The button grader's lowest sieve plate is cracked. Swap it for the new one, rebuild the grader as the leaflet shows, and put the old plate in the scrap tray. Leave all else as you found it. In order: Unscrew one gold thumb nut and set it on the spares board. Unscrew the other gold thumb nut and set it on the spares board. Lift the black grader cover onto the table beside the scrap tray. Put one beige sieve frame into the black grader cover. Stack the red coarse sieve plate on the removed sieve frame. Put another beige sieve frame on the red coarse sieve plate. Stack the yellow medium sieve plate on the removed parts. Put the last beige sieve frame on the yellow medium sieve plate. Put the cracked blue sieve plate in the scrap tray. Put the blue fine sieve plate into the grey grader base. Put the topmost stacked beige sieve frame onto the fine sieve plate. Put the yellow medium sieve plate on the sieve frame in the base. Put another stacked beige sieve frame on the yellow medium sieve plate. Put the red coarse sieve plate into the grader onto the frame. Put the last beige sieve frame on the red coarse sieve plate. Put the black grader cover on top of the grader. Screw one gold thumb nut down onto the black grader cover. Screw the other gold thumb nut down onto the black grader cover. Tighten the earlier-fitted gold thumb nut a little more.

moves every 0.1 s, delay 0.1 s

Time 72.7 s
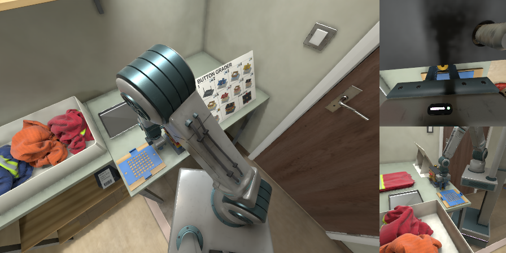C557 R460673331501600501561501421025e488538296 E506557

R500501500
R499504500
R500505500
R501505500
R501505500
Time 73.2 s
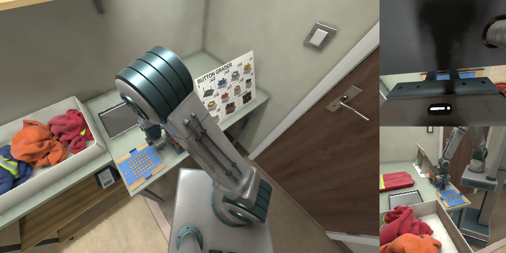C557 R460674331501600501561500421025e487539297 E506557

R500505500
hold
hold
R500502500
R499501500
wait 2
R499501500500500500515
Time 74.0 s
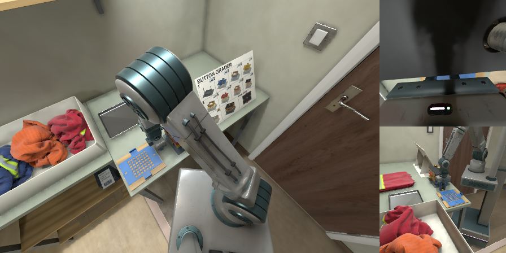C557 R460675331501600501561501421025e486539297 E506557

hold
hold
hold
hold
hold
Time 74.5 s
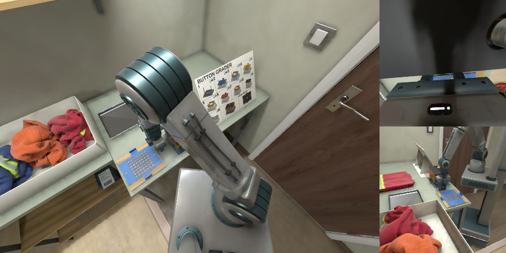C557 R460675331501600501561501421040e486540297 E506557

R501492500
R501482500500500500504
R500470500
R499464499
R500459499500504500500
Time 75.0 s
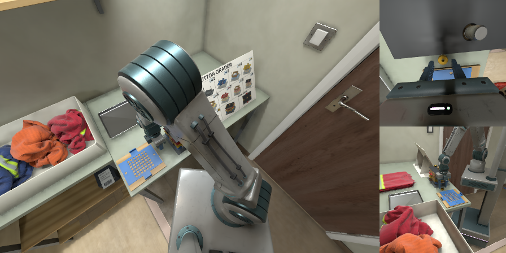C557 R460666331501600501561501421044e490536294 E506557

R502458499500509500500
R504462499500514500500
R505467500500518499503
R505468501500520499500
R504468501500520500500
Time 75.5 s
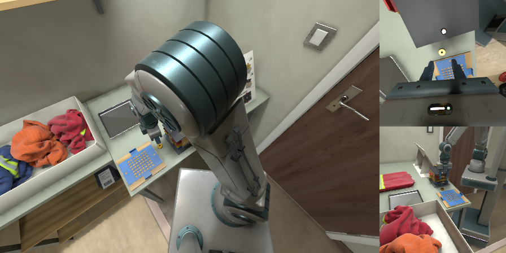C557 R461647331501600501542501409047e501527284 E506557

R505469502500519500495
R507472504500519500500
R511480508500519500500
R515487510500520500500
R520494513500520500500
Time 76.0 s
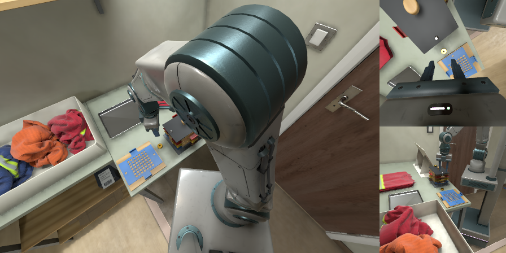C557 R465633333501600501508501400042e509522279 E506557

R523498514500520500500
R525501516500519500500
R524501517500519500500
R524501517500519500500
R524499516500520499500
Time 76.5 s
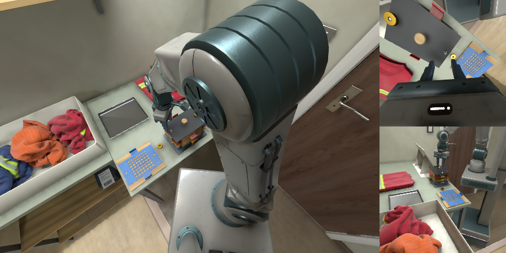C557 R475632340501600501477501403042e513521280 E506557

R524499516500520499500
R524499516500519500500e498501503
R525500517500519500500
R524500516500519500500
R524499516500520500500
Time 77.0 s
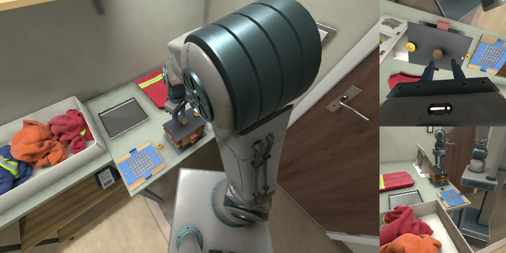C557 R489632350502600500441501419042e513521283 E506557

R525498516501520500500
R526499516501520500500
R526500515500519500500
R525500515500518500500
R522501514500517500500
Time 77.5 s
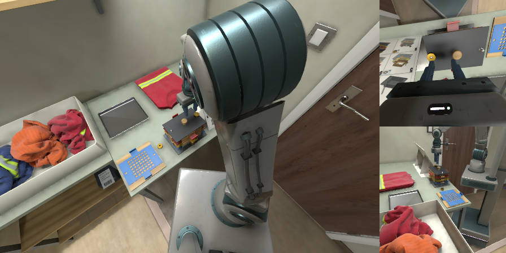C557 R502632358501600499417500444042e512522286 E506557

R517506511500514500500
R512513508500510499500
R506517504
R502516501500502500500
R500510500
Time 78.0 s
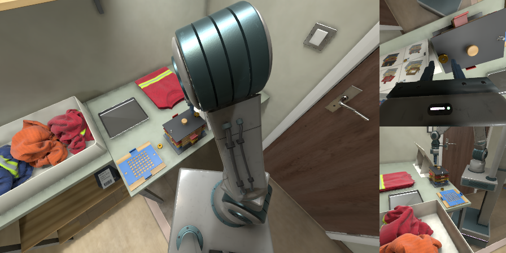C557 R508637363501600499408501461042e509525292 E506557

R500504500
hold
hold
R499504499500500500503
R499508499500500500497
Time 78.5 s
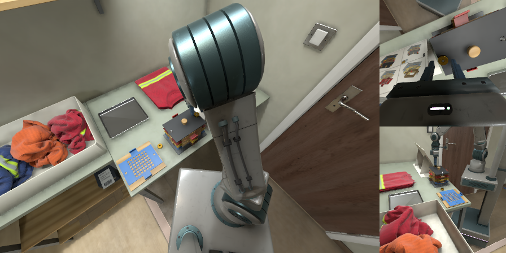C557 R508639363501600499408501461042e508526293 E506557

R499511499
R499510499500500500495
R499509499
R500506500
R501503501
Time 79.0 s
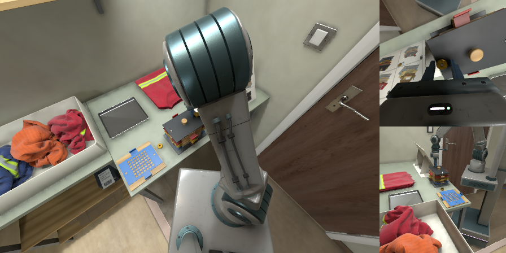C557 R507644362501600499408501461038e506527295 E506557

hold
R500500500
hold
hold
hold
hold
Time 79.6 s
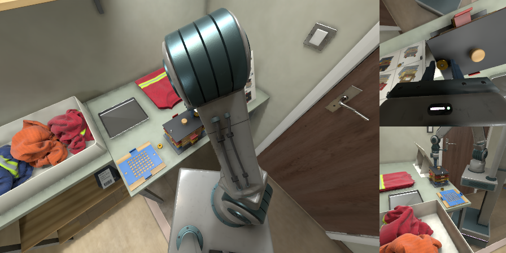C557 R508644362501600499408501461038e506528296 E506557

R501500499500500500496
R501501498
hold
hold
hold
